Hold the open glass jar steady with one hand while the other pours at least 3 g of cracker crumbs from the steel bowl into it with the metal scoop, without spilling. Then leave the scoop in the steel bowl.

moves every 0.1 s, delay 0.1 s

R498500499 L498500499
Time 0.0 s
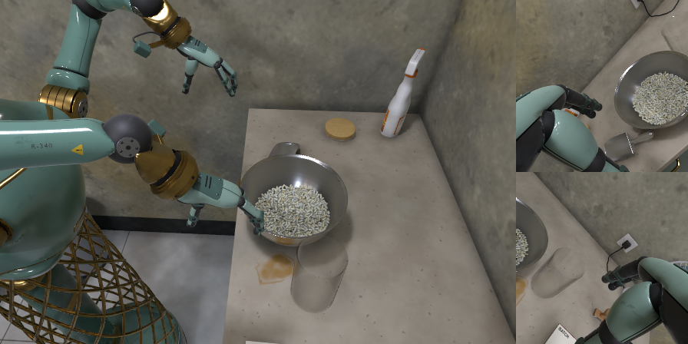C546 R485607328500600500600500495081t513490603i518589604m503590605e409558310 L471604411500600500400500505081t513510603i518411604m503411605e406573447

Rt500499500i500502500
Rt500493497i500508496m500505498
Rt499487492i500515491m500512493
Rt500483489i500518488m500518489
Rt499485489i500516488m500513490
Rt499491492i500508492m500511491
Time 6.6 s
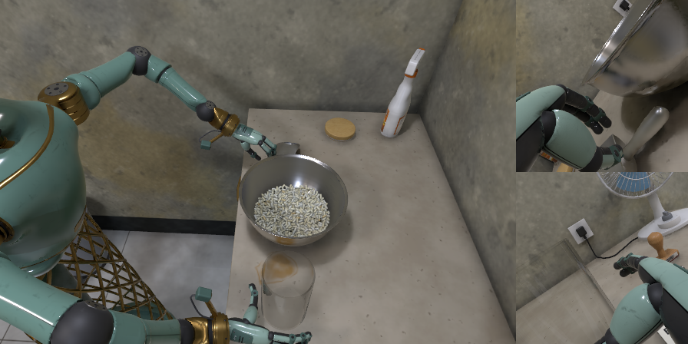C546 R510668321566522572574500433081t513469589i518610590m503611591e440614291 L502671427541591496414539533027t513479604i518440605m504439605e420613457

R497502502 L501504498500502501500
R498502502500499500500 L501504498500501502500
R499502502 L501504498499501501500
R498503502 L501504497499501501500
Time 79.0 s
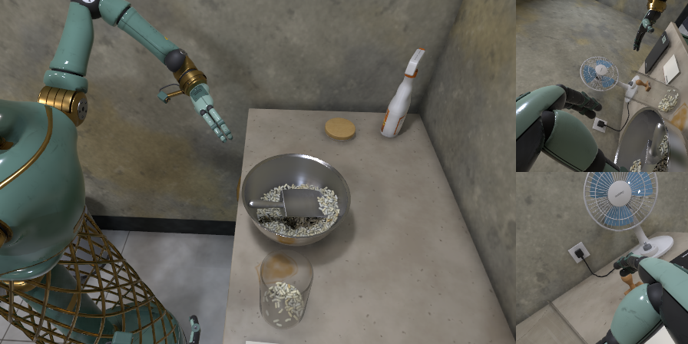C546 R486648298562520576578500437081t513469589i518610589m503611591e421594270 L476629406550582472471546584081t512510603i518411604m503411605e407572446

hold
hold
hold
hold
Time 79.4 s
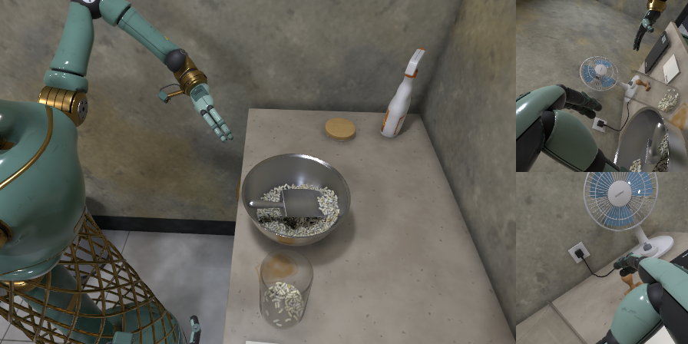C546 R486649298562520576578500437081t513469589i518610589m503611591e421594270 L477630406550582472471546584081t512510603i518411604m503411605e407572446

hold
hold
hold
hold
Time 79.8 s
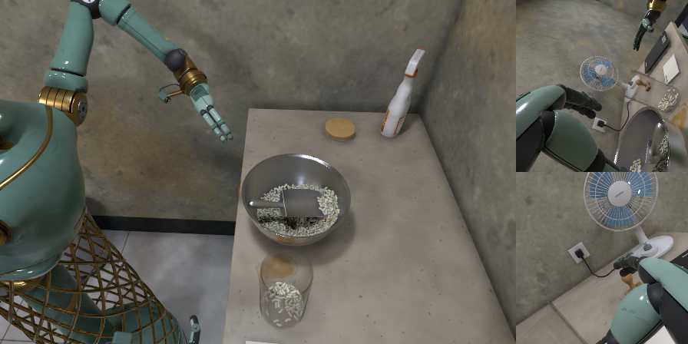C546 R486649298562520576578500437081t513469589i518610589m503611591e421594270 L476629406550582472471546584081t512510603i518411604m503411605e407572446

hold
hold
hold
hold
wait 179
done
